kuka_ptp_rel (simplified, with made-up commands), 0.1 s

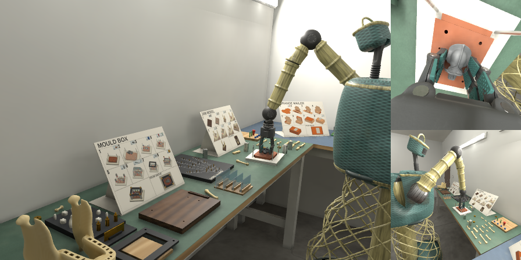R joints 139 -15 22 118 -10 -20 114, 580 35 915, -1 0 -100, -98 -20 1, 49. Torso joints 682. Base. Camera -272 1917 1487, 58 -78 -22, -79 -61 4

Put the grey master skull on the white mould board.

PTP_REL {A1 -0.16, A2 -0.06, A3 -0.06, A4 -0.07, A5 0.01, A6 0.09, A7 -0.03}
GRIP(38.9)
